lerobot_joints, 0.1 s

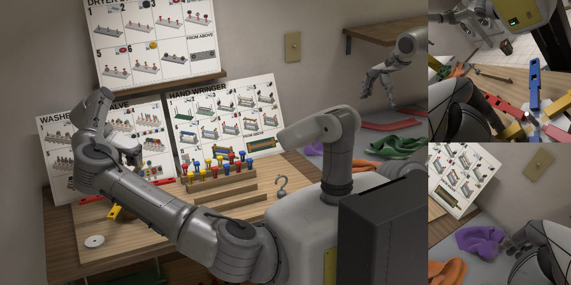R joints 154 118 -122 97 -82 85 -172, 460 -513 250, 0 0 -100, 100 0 0, 104, tips 9 -10 133, 25 112 135, 7 113 135, -11 113 131. L joints 99 56 -83 58 146 -103 -96, 669 270 125, -1 -5 -100, 59 81 -5, 1, tips 17 -38 134, 17 -62 135, 7 -48 68, -11 -46 60. Torso joints 539. Base. Camera -627 596 826, 82 -39 -42, -46 -89 -8
{"right_j1.pos": 154.5, "right_j2.pos": 118.0, "right_j3.pos": -122.3, "right_j4.pos": 97.5, "right_j5.pos": -81.9, "right_j6.pos": 84.7, "right_j7.pos": -172.5, "right_grip.pos": 100, "right_thumb_x.pos": 8.8, "right_thumb_y.pos": -9.9, "right_thumb_z.pos": 133.1, "right_index_x.pos": 24.9, "right_index_y.pos": 112.3, "right_index_z.pos": 134.9, "right_middle_x.pos": 6.5, "right_middle_y.pos": 112.7, "right_middle_z.pos": 135.3, "right_ring_x.pos": -11.4, "right_ring_y.pos": 113.1, "right_ring_z.pos": 131.3, "left_j1.pos": 98.8, "left_j2.pos": 55.5, "left_j3.pos": -82.9, "left_j4.pos": 58.5, "left_j5.pos": 145.6, "left_j6.pos": -102.5, "left_j7.pos": -95.6, "left_grip.pos": 1, "left_thumb_x.pos": 16.5, "left_thumb_y.pos": -38.0, "left_thumb_z.pos": 133.8, "left_index_x.pos": 17.2, "left_index_y.pos": -61.6, "left_index_z.pos": 135.4, "left_middle_x.pos": 7.1, "left_middle_y.pos": -48.3, "left_middle_z.pos": 68.0, "left_ring_x.pos": -10.7, "left_ring_y.pos": -46.1, "left_ring_z.pos": 60.4, "t1.pos": 538.8, "forward.pos": 0.0, "left.pos": 0.0, "turn_left.pos": 0.0}

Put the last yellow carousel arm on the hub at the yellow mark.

{"right_j1.pos": 154.5, "right_j2.pos": 118.0, "right_j3.pos": -122.3, "right_j4.pos": 97.5, "right_j5.pos": -81.9, "right_j6.pos": 84.7, "right_j7.pos": -172.4, "right_grip.pos": 100, "right_thumb_x.pos": 8.8, "right_thumb_y.pos": -9.9, "right_thumb_z.pos": 133.1, "right_index_x.pos": 24.9, "right_index_y.pos": 112.2, "right_index_z.pos": 134.9, "right_middle_x.pos": 6.5, "right_middle_y.pos": 112.7, "right_middle_z.pos": 135.4, "right_ring_x.pos": -11.4, "right_ring_y.pos": 113.0, "right_ring_z.pos": 131.4, "left_j1.pos": 98.3, "left_j2.pos": 55.6, "left_j3.pos": -82.8, "left_j4.pos": 58.8, "left_j5.pos": 145.3, "left_j6.pos": -102.1, "left_j7.pos": -95.8, "left_grip.pos": 0, "left_thumb_x.pos": 20.6, "left_thumb_y.pos": -67.1, "left_thumb_z.pos": 121.5, "left_index_x.pos": 23.3, "left_index_y.pos": -32.7, "left_index_z.pos": 120.5, "left_middle_x.pos": 7.0, "left_middle_y.pos": -47.5, "left_middle_z.pos": 68.5, "left_ring_x.pos": -10.6, "left_ring_y.pos": -45.3, "left_ring_z.pos": 61.0, "t1.pos": 538.8, "forward.pos": 0.2, "left.pos": -0.1, "turn_left.pos": 0.0}
